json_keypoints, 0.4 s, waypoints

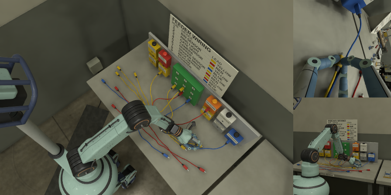R 451 -400 21, 19 -85 -50, -79 -43 43, 5, tips 0 -14 145, 4 2 140, -9 10 144. Base. Camera 96 -373 1343, 28 28 -92, 63 -78 -5
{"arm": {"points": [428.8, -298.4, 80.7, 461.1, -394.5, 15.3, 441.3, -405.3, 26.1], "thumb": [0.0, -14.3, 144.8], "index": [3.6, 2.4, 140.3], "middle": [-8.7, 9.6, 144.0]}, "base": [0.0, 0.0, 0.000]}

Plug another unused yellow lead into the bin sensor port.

{"arm": {"points": [423.5, -291.0, 114.2, 453.7, -388.2, 49.9, 437.9, -396.8, 58.5], "thumb": [0.0, -2.3, 138.8], "index": [-2.4, -1.6, 136.3], "middle": [4.4, -2.4, 135.0]}}
